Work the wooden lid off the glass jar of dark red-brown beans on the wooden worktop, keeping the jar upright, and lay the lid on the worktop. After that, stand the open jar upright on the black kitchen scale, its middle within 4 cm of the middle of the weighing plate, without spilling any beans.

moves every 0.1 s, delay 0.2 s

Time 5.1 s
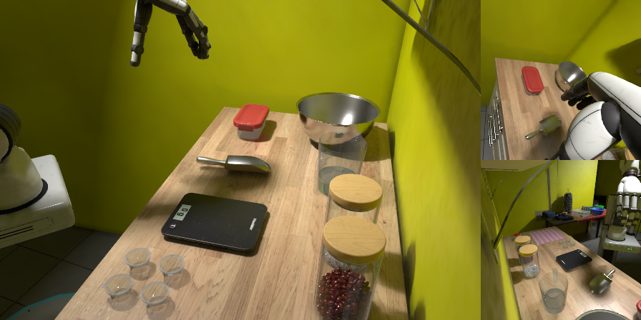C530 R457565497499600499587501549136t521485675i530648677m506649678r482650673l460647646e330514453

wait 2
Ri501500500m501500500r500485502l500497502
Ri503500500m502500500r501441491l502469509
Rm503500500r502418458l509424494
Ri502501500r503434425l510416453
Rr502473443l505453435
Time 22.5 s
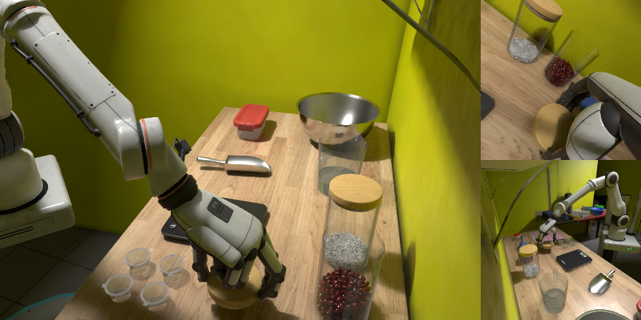C530 R497634377498600500596502473091t520512677i534625678m509624678r486561580l469559572e390521434

R500509501
R500507501500500499500t503536495
R499506501
R498504501
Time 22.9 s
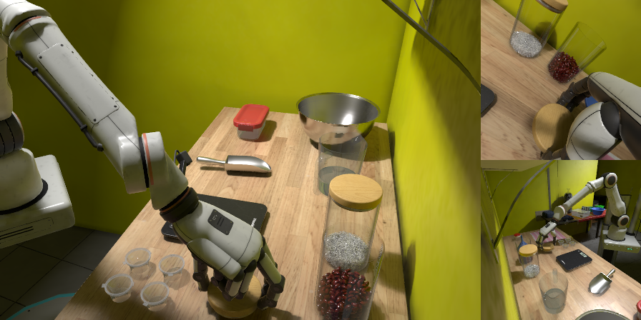C530 R497639377498600500596502473091t520512677i534625678m509624678r486561580l469559572e391522433

R499502501
hold
hold
hold
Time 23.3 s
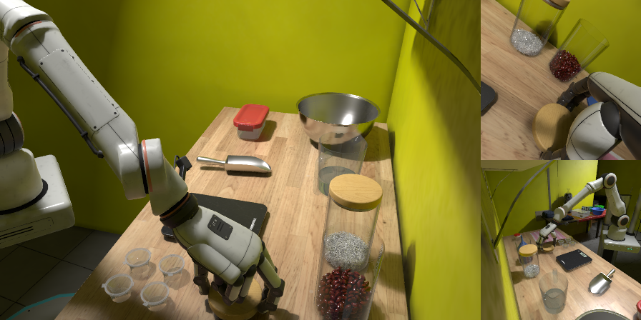C530 R497641377499600500596501473091t521513677i534625678m509625678r486561580l469559572e392523432

R499500501
R500501501
R500502501
R499502501
R499502500
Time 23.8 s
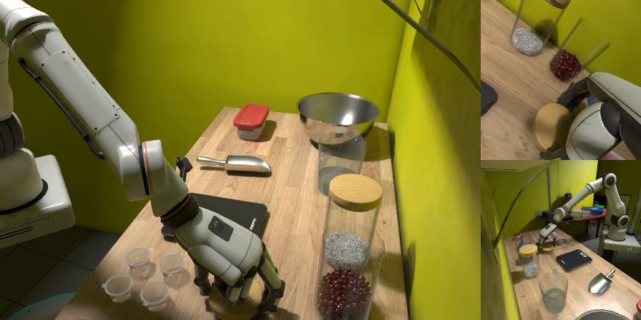C530 R497642377499600500596501473091t521513677i534625678m509625678r486561580l469559572e392523432

R499501500
hold
hold
R499499501t502518499i499491500m500491499
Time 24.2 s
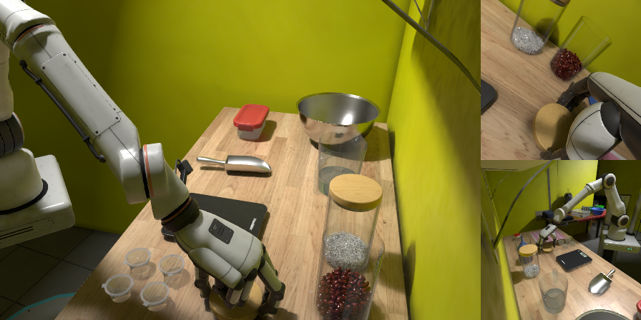C530 R497643377499600500596501473091t521513677i534625678m509625678r486561580l469559572e392523432

Rt500501500i500499500m500499500
Rt500499500i500501500m500501500
Rt499499500i500502500m500502500
Rt500499500i500502500m500502500
Rt500499500i500503500m500503500
Rt500490500i500508500m500508500r500499502l501498504
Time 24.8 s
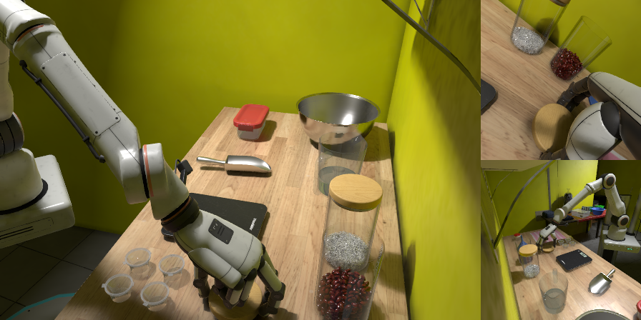C530 R497643377499600500596501473096t521509677i534627678m509627678r486561580l469559572e392523432

Rt500488500i500509500m500508500r500497509l500498504
Rt500491500i500505500m500505500r500499507l501497508
Ri499500500r500499503l500499505
Ri500498500r500500503l500500504
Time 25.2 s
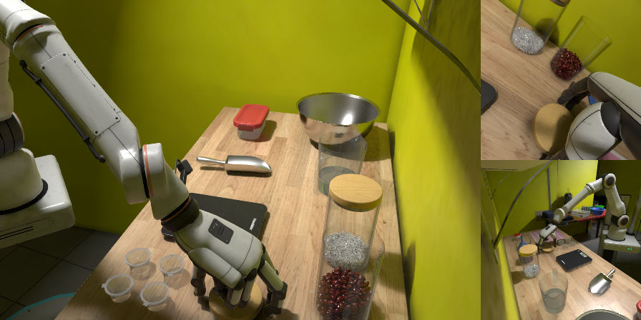C530 R497643377499600500596501473116t521499677i534636678m509635678r486558586l469557576e392523432

Rl500500502
Rr500500503l501500502
Rr500500503l501500502
Rl501500502
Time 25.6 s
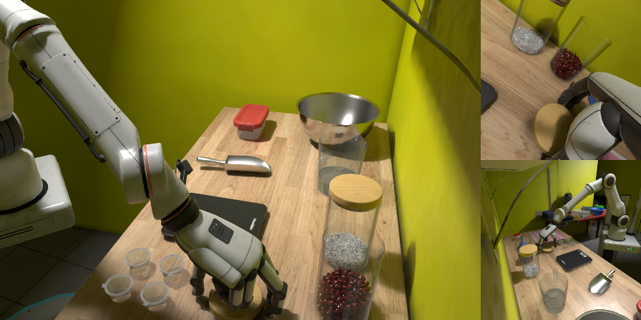C530 R497643377499600500596501473117t521497677i534635678m509635678r486558590l469556582e392523432

Rr500499502l500499502
R499498501r500499502l500499501
R499496501
R499494501
R499492500
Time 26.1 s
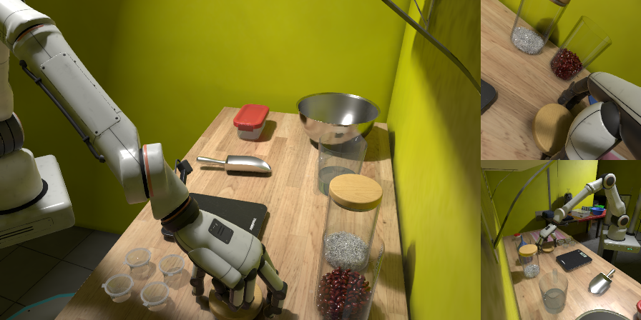C530 R497643377499600500596501473117t521497677i534635678m509635678r486557593l470555585e392523432

R499490500
R499488500
R499486501
R499485501
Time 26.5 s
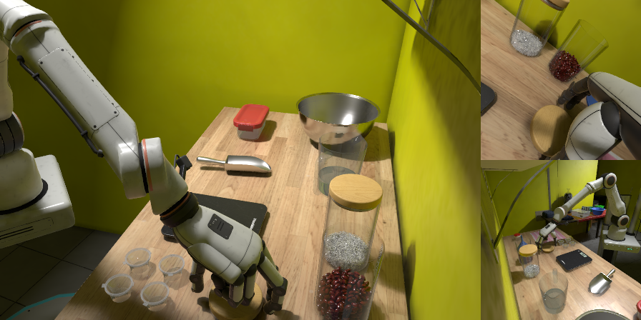C530 R497639377499600500596501473117t521497677i534635678m509635678r486557594l470555585e391522433

R500483500
R500482500
R499480500
R499478500
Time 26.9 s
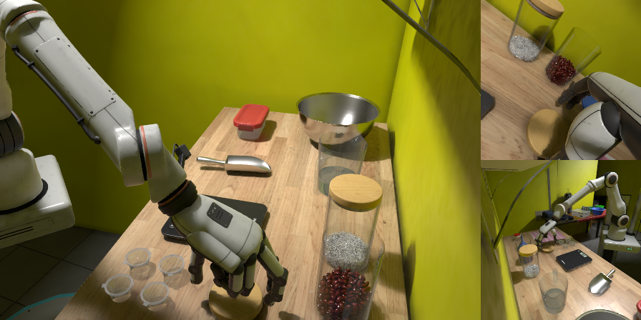C530 R497633376499600500596501473117t521497677i534635678m509635678r486557594l470555585e389520435

R500475501
R501474502
R502472502
R502472501
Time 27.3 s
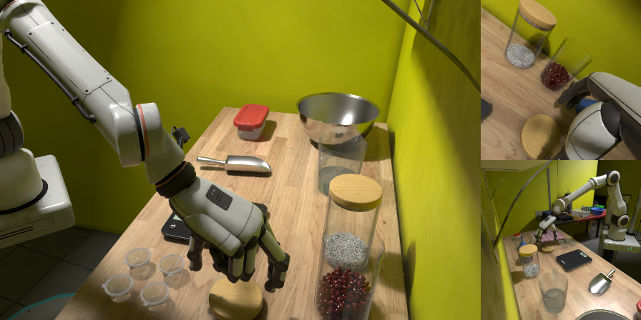C530 R497625376499600500596501473117t521497677i534635678m509635678r486557594l470555585e386519436

R503472500
R505471500t501502500m500498500
R508471501t501500500i500501500m500501500
R513473501t500502500i500499500m500498500r500500499
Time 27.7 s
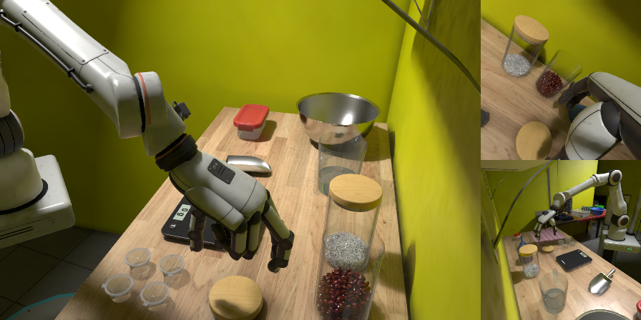C530 R499611376499600500596501473117t521497677i534635678m509635678r486557594l470555585e384518438

R517475500t500499500i500501500m500501500r499500500
R521480500
R524485501r500500501
R527490501
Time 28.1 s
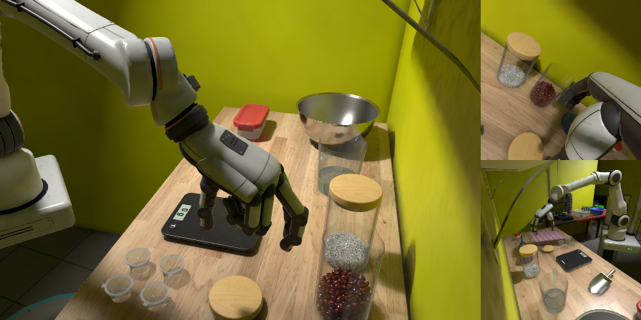C530 R504601376499600500596501473115t521499677i534635678m509634678r486557593l470555585e386518438

R528492500
R529494501
R529496501
R529497501
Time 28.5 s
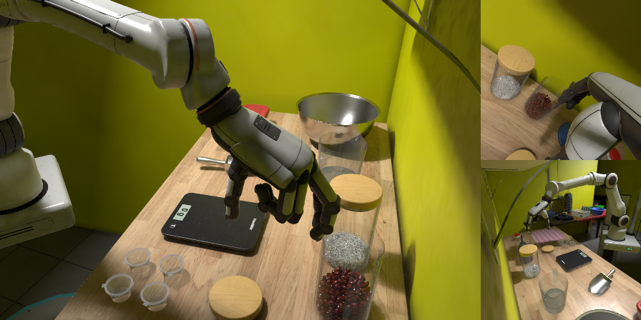C530 R517596376498600501596502473117t521497677i534636678m509635678r486557594l470555585e397525433

R529499500
R529500500t500501500m500499500r500500499
R527500500t500500499m500501500r500500499
R525500500t500503500i499499500m500498500
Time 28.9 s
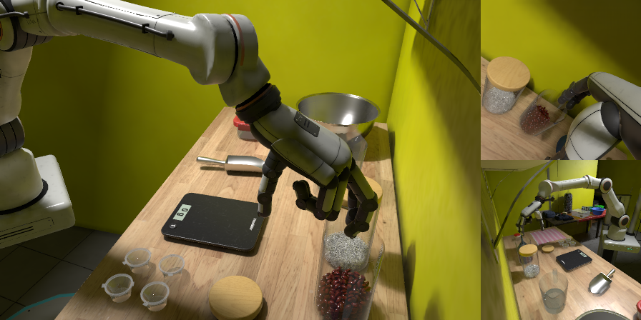C530 R529596376498600500596502473117t521497677i534636678m509635678r486557594l470555585e405531431

R522502499t500499500i499500500m500501500r500500501
R518506498
R516510497
R513514498
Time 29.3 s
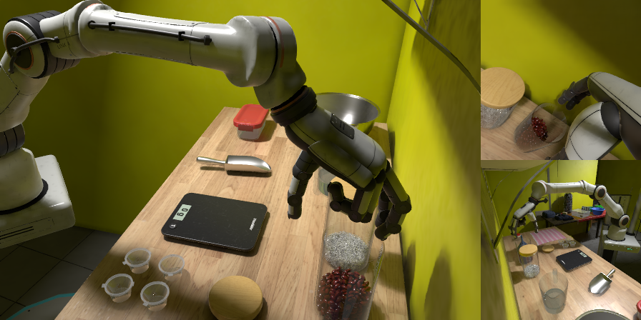C530 R541597375498600500596502473116t521498677i533636678m509635678r486557594l470555585e417545427

R508515499
R502514500
R499513501
R499511501
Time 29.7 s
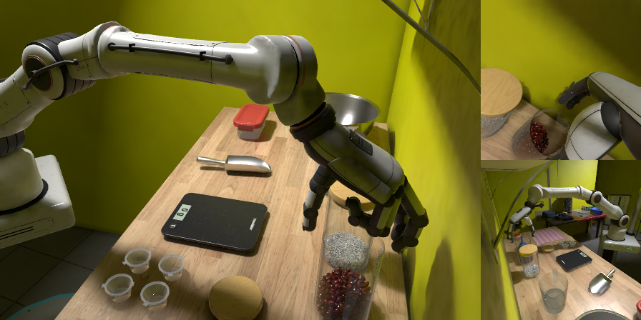C530 R546603374498600500596502473118t521497677i533636678m509636678r486557594l470555585e421550425

R499510500
R498509500
R498507500
R498505501
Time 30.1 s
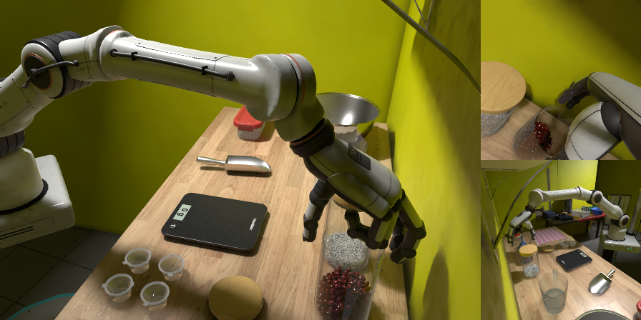C530 R546609374499600500596501473118t521497677i533636678m509636678r486557594l470555585e420549426

R499502501
R499500501
hold
hold
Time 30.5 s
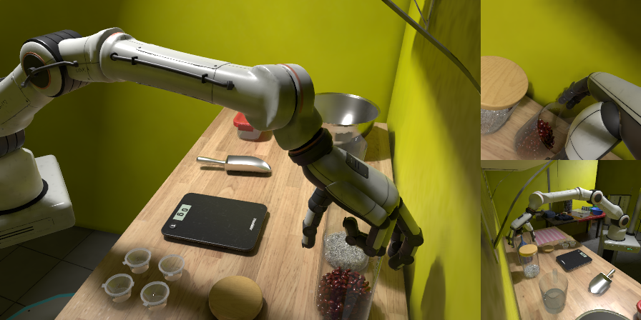C530 R546611374499600500596501473118t521497677i533636678m509636678r486557594l470555585e420549426

hold
Rt500504500i501497500m500495500
hold
Rt500504500i500497500
Rt500503500i500499500r500500499
Rt500511501i499495501m500495500r500500496l501501497
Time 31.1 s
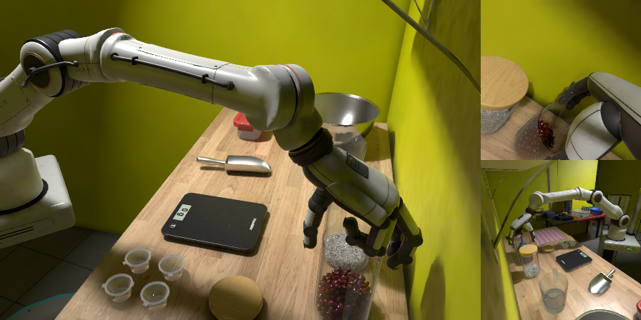C530 R546611374499600500596501473110t521501677i534633678m509631678r486557594l470555585e420549426

Rt500500499i500501500m500499500r500500499l501500500
Rt500508500i500496500m500495500r500500499l500500499
Rt501522499i500489500m500488499r500501497l500501497
Rt502538497i499480500m500480498r500500496l501500496
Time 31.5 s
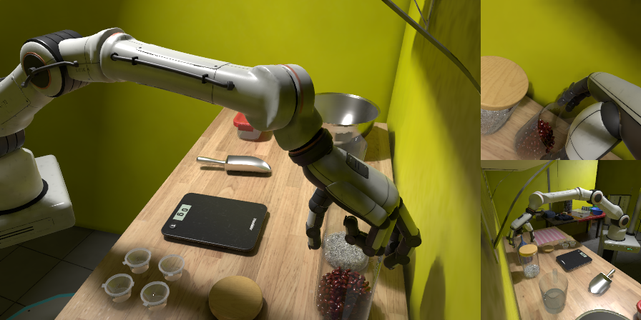C530 R546611374499600500596501473103t521506677i533631679m509629678r486557592l470556583e420549426

R499499500t500495500i500500499m500501500r500500503l500500502
Rt500511500i500497500m500493500r500500503l500499503
Rt501528497i499490500m500486498r500501498l500501499
Rt502542494i499482500m500480497r500500496
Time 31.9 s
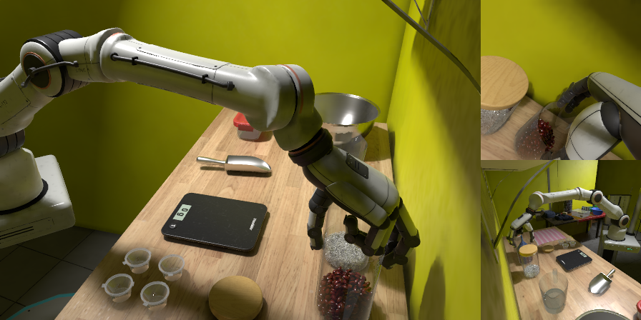C530 R546611374499600500596501473094t522510677i534626678m509625678r486557592l470556583e420549426

Rt502540494r500500496l501501496
Rt502537495m500480497r500500496l501501497
Rt502540493i498481499m500478496r500501496l501501497
Rt502541493r500501496l500501497
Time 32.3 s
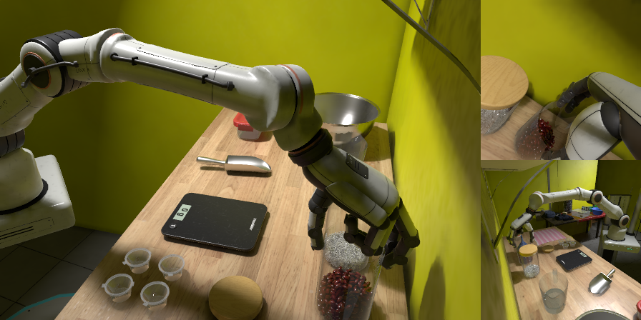C530 R546611374499600500596501473091t522513677i534625678m509624678r486558587l470557578e420549426

Rr499501496l500501497
hold
Rr499501497l500501497
hold
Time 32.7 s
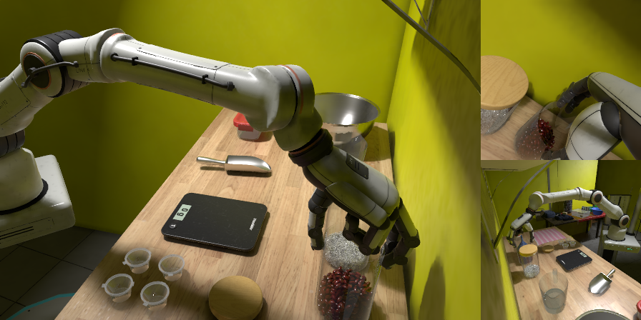C530 R546612374499600500596501473091t522512677i534625678m509624678r486558582l470559575e420549426

Rr500502498
hold
R498497500
R498496500
R498494500
R498491500
R498488501
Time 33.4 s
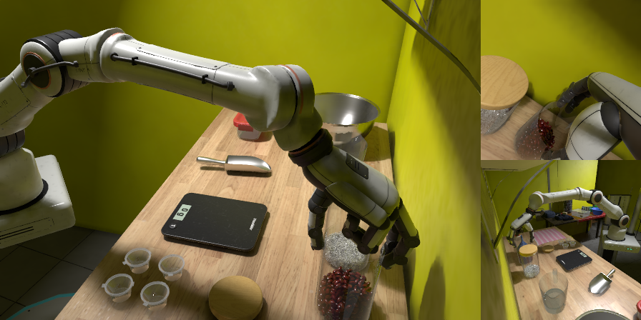C530 R546611374499600500596501473091t522513677i534625678m509624678r486560580l469559572e420549426

R498487501
R497488501
R497488501
R497488501
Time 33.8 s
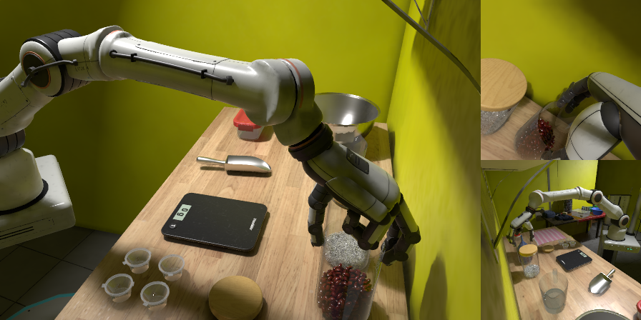C530 R546609374499600500596501473091t522512677i534625678m509624678r486560580l469559572e420548426

R498490501
R499493501
hold
hold
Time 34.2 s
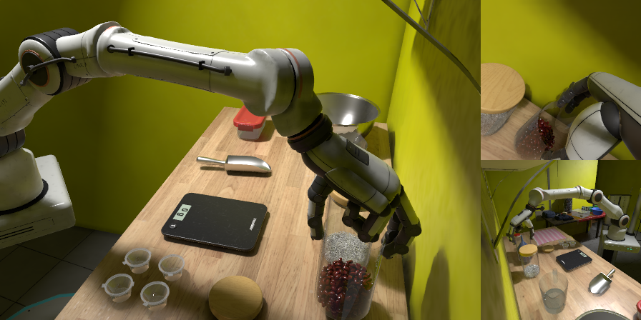C530 R546606374499600500596501473091t522513677i534625678m509624678r486560580l469559572e419548426

hold
R497495501
R496495501
R494494502
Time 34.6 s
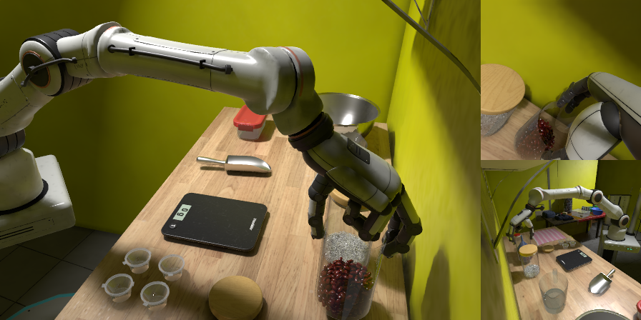C530 R546605374499600500596501473091t522513677i534625678m509624678r486560580l469559572e419548426

R493493502
R492491503
R491490504
R490489505
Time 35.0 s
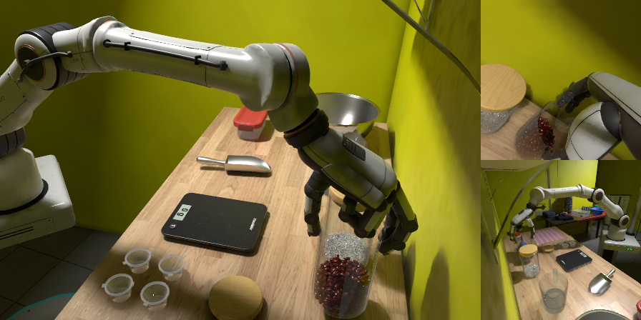C530 R544604375499600500596501473091t522513677i534625678m509624678r486560580l469559572e418546427

R488490506
R487490508
R485491509
R484492510
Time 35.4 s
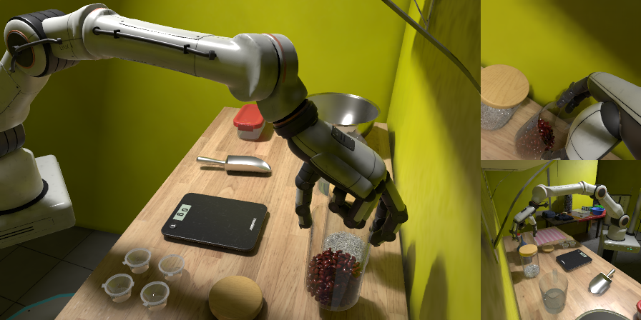C530 R540601378499600500596501473091t522513677i534625678m509624678r486560580l469559572e413539429

R483494511
R482494513
R480494515
R479494517
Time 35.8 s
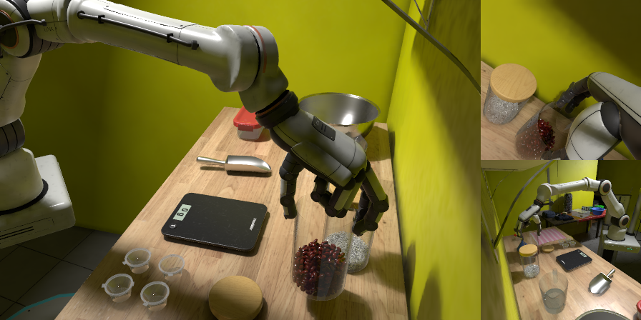C530 R534600381499600500596501473091t522513677i534625678m509624678r486560580l469559572e408533432

R479495518
R479495520
R479496521
R480496522
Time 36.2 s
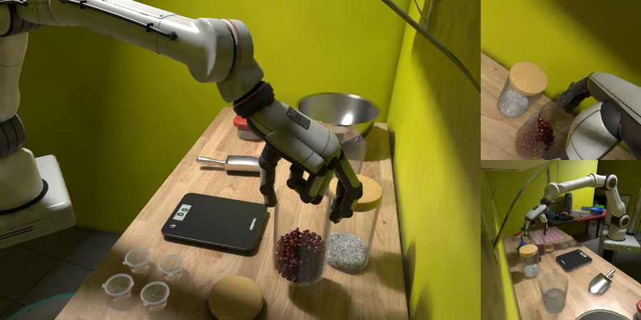C530 R526599389500600500596500473091t522513677i534625678m509624678r486560580l469559572e399525437

R480496522
R480495523t501541493r500501499
R481495523
R481497524
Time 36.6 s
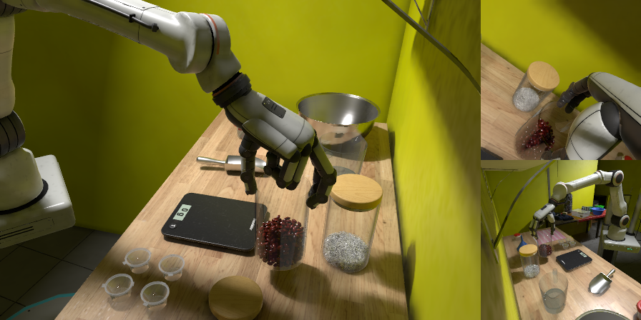C530 R517598400500600500596500473091t522513677i534625678m509624678r486561580l469559572e388518445

R482498525
R482498526
R481496524
R481496522
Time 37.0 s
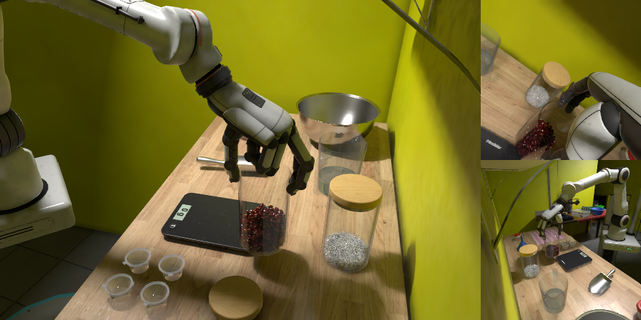C530 R510599409500600500596500473091t521513677i534625678m509624678r486561579l469559572e382515449

R480496521
R481496521
R482496521
R482498519
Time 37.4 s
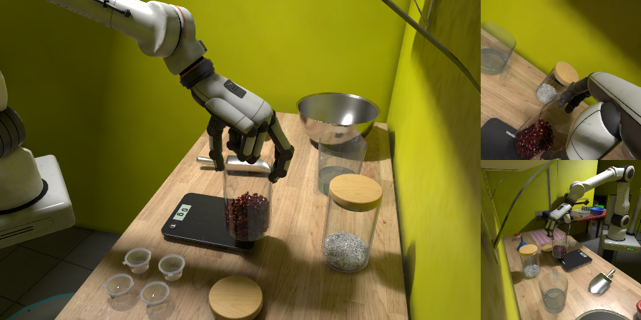C530 R503598419500600500596500473091t521513677i534625678m509624678r486561579l469559572e373512453

R483499518
R484499517
R486499516
R487499513
